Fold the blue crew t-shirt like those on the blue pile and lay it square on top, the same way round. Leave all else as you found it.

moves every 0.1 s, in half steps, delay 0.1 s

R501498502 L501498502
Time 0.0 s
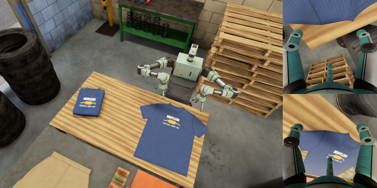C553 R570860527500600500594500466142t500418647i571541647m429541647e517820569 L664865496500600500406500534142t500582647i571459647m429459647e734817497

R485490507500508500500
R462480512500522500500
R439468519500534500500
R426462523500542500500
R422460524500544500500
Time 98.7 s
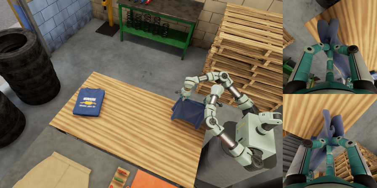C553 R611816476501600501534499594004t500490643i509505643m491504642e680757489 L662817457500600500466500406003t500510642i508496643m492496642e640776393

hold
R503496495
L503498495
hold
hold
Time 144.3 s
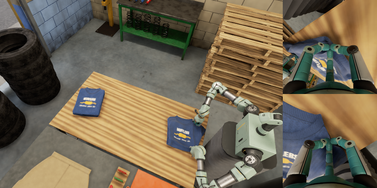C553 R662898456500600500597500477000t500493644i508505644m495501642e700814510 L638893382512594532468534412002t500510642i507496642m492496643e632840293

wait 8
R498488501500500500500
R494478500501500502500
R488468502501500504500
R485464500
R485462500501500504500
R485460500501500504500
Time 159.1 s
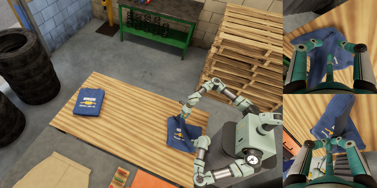C553 R611850449480596480596523513000t500493644i507506644m495501642e681789500 L641874392505599516475517405045t500530647i527485647m473485646e619829316

R487506533506490494500 L527500592492484502500
R487506533506490494500 L528502592492484502500
R487506531506490494500 L528502592492484502500
R487508533506490494500 L527502592490484503500
R487506533506490494500 L527502592490484503500
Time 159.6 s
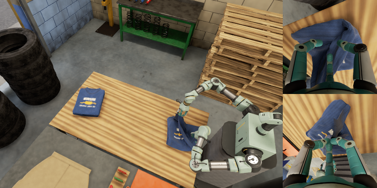C553 R609851455485597483596518520000t500493644i507506644m495501642e679788499 L645875409502599511485511402045t500530647i527485647m473485646e619830340

R487506533506488494500 L526502590490484501500
R487506531506488494500 L526502590492484500500
R487506531506490494500 L525502588492484502500
R487506531506490494500 L527502588492484502500
R487506531506490494500 L526502590492486502500
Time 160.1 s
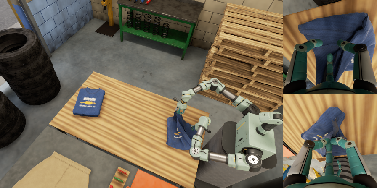C553 R606853462491599486595513528000t500493644i507506644m495501642e677788496 L650876427501600504496504400045t500530647i527485647m473485646e624828362

R487506531506490494500 L526502590492486502500
R491504524505492496500 L521512575494486502500
L516526552
L510538532498492501500
L505546522500494500500
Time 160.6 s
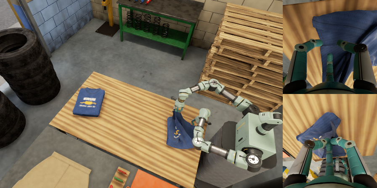C553 R604855468495599488594509533000t500493644i507506644m495501642e674787494 L654879442500600499504499400045t500530647i527485647m473485646e632828376

L504548520502492499500
L503550518
L504538513503494501500
L502522508
hold
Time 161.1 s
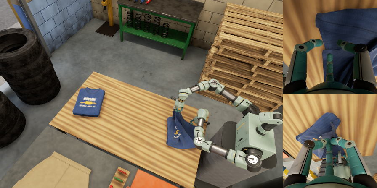C553 R604855468495599488594509533000t500493644i507506644m495501642e674787494 L654889446500600500509500400045t500530647i527485647m473485646e637833378

R501496497 L502502499500500500500
hold
L501498497
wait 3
R503496495 L501496496
hold
hold
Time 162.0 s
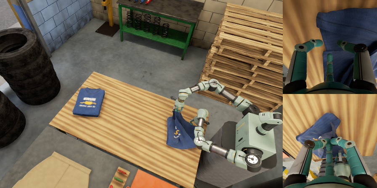C553 R604855468495599488594509533000t500493644i507506644m495501642e674787494 L654889446500600500509500400045t500530647i527485647m473485646e637833378

hold
R499486498 L519496488500510500500t500499500i499501500m501501500
R497474499499502503500 L540494479500520500500t500495500i496502500m504502500
R496462499 L556492470500528500500
R497458499499504504500 L561492466500530500500t500497499i496502499m504502499
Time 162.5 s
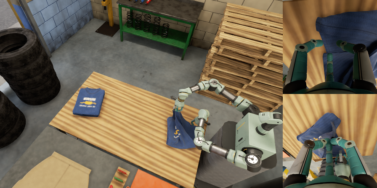C553 R603852468494599488594510533000t500493644i507506644m495501642e674786494 L658889444500600500501500400038t500526647i524486647m476486646e637834378

R497458499 L553498469500526500500t500488495i484509493m515509493
R497458497499504504500 L546504473500522500500t500496499i496503499m504503499
R495458497 L538510475499518498500t500492497i491506496m509505496
R493460498499502503500 L533512479499516498500t500507503i508496504m493496504
R496470499499502503500 L524508484
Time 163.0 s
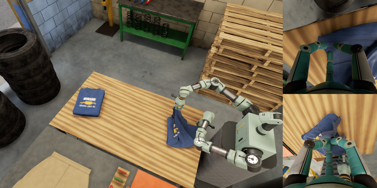C553 R601844468491599487594512530000t500493644i507506644m495501642e675782494 L668890439500600500485500401024t500521645i517491645m483490645e637835377

L515504489500506500500
R501490497 L506500494i503498501
hold
hold
hold
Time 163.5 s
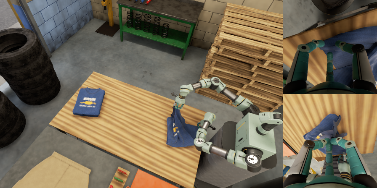C553 R601842468490599487595513530000t500493644i507506644m495501642e675781494 L669891438500600500483500401035t500526647i522488647m478487647e637836376

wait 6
L503500497
L505512496
L507524496
L507530496
L505530496
L503522497
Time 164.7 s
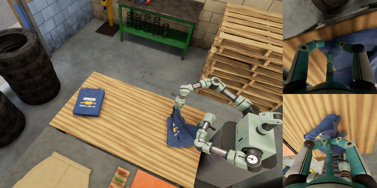C553 R601842468490599487595513530000t500493644i507506644m495501642e675781494 L670895438500600500483500401035t500526647i522488647m478487647e638838376

L501514497
L501506497
L501504497
Lm499499500
hold
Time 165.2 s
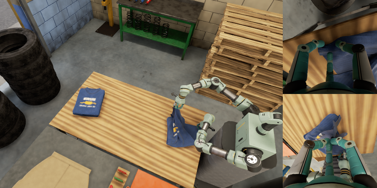C553 R601842468490599487595513530000t500493644i507506644m495501642e675781494 L670897438500600500483500401034t500526647i522488647m478488646e639840375

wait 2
Lt500495500i495502500m503501501
hold
Lt500495500m503502501
Lt500497499i495503498m504502499
L503502495t500485493i481512489m519511490
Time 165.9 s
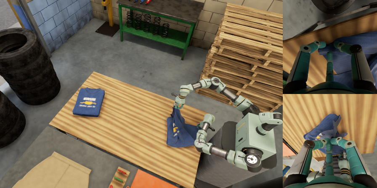C553 R601842468490599487595513530000t500493644i507506644m495501642e675781494 L670897438499600500483500401025t500520646i517490647m482489646e639840375

Lt500476487i471517480m528516481
Lt500483491i480512486m520512487
Lt500493497i490505495m510505495
Lt500497500i495502499m505502499
Lt500500501i499500501m501500501
Lt500500501i500499501m500499501
Li500499501
Lt500491496i490505494m511506494
L501500497t500482490i479512485m521512485
Lt500480488i476513481m524514482
L501502497t500482489i478512483m523513483
